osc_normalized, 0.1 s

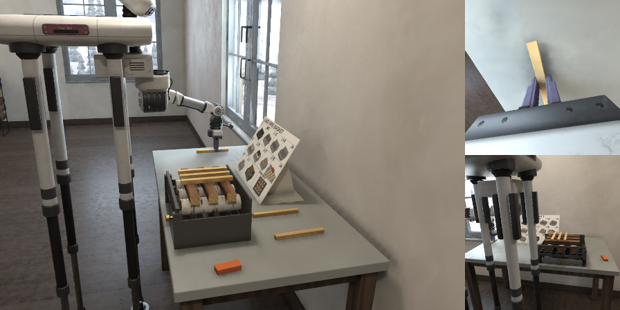R 590 436 787, 0 0 -100, -1 -100 0, 15. Base. Camera 169 -1500 1424, 24 92 -32, 97 -25 2

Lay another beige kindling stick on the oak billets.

[0.002, -0.125, 0.068, 0.000, 0.000, 0.000, 0.88, 0.000, 0.000, 0.000]
